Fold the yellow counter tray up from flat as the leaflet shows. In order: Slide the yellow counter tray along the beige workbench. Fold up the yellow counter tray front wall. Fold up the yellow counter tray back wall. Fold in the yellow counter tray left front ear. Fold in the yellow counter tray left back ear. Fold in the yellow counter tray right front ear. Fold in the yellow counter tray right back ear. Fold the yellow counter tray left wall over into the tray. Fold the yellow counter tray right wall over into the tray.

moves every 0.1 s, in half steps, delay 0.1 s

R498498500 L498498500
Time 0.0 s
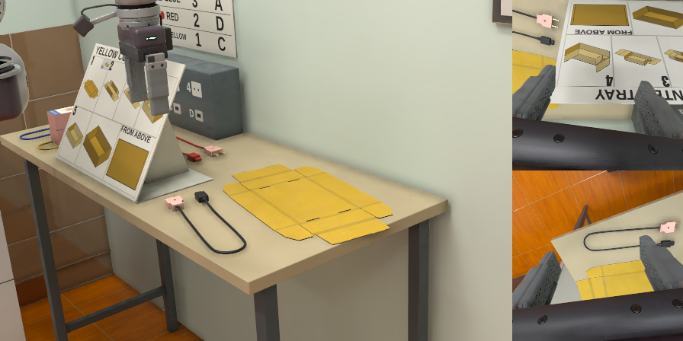C521 R450582545500600500455500589094e415464541 L434572636500600500455500589094e382468628

B502497500
B506490500
B512480499
B518470498
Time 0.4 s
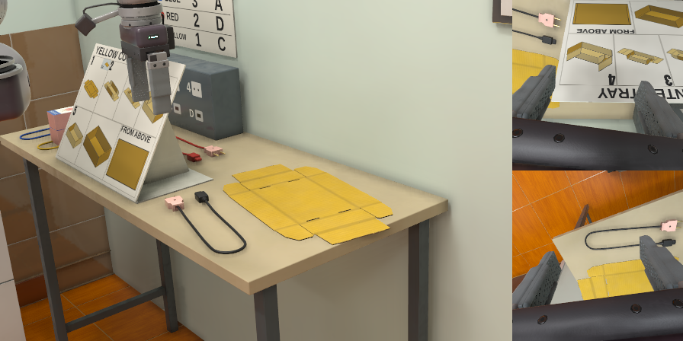C521 R452581544500600500455500589094e417464540 L436572634500600500455500589094e384469627

B523462498
B527455498
B531449498
B533446497
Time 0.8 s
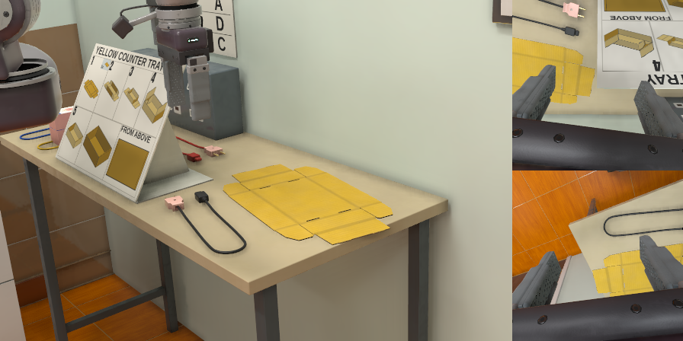C521 R470582532500600500456500590094e432464530 L454572622500600500456500590094e400469617

B534444497
B533445497
B533446497
B530451498
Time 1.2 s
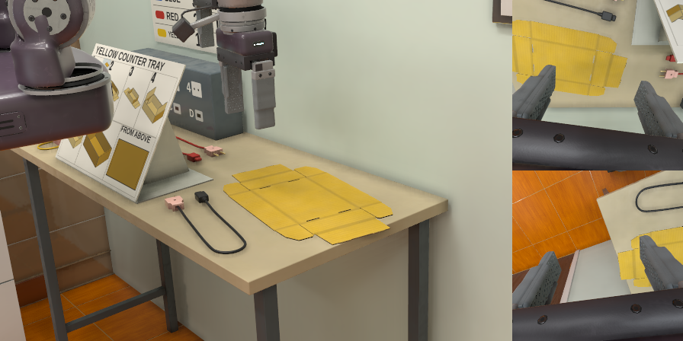C521 R497582513500600500456500590094e461464511 L482572604500600500456500590094e430469598

B526456498
B521463498
B517472499
L492498503 B512482499
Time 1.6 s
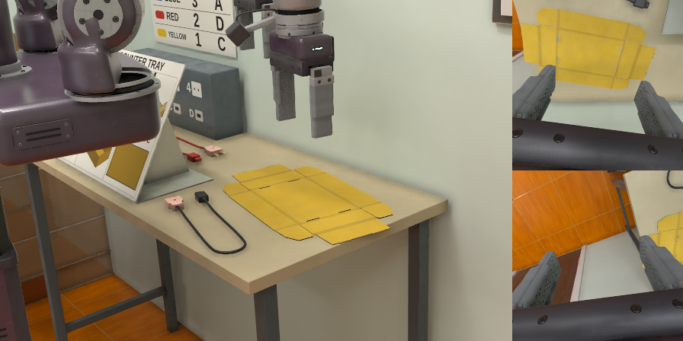C521 R512582503500600500457500590094e474464501 L497572594500600500457500590094e443468589

B505492499
hold
hold
hold
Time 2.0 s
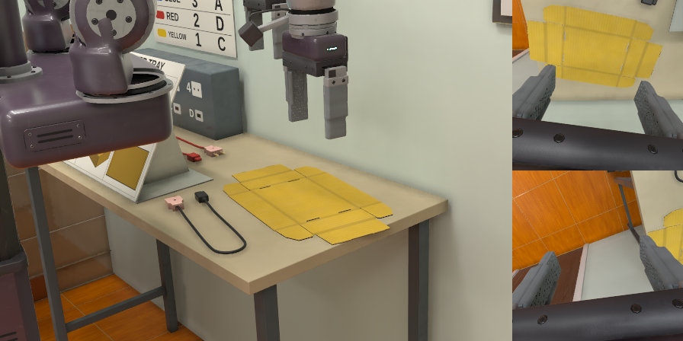C521 R514582501500600500457500590094e479464498 L500572592500600500457500590094e448468586

hold
hold
hold
hold
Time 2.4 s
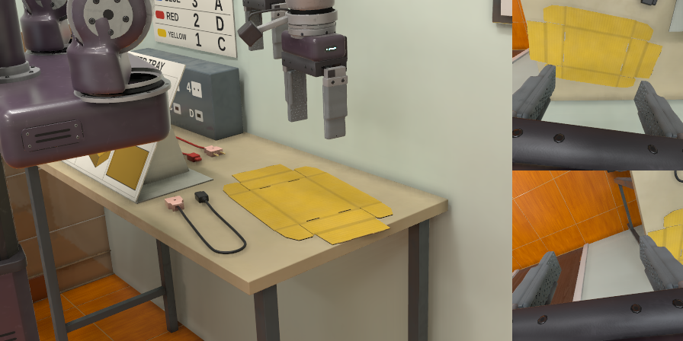C521 R515582501500600500457500590094e479464498 L500572592500600500457500590094e449469586

hold
R496500501 L496500501
R498510500e500512500 L498512500e502512500
R500526500e500528500 L500526500e500528500
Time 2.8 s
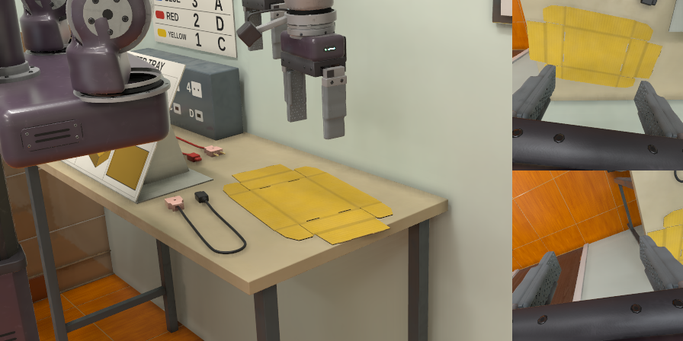C521 R514582501500600500457500590094e479464498 L500573592500600500457500590094e449469586

R498540500e502540500 L498540500e500540500
R496550499e508546501 L498548500e504544501
R496548499e508546501 L496548499e504544501
R498540500e500540500 L498540500e500540500
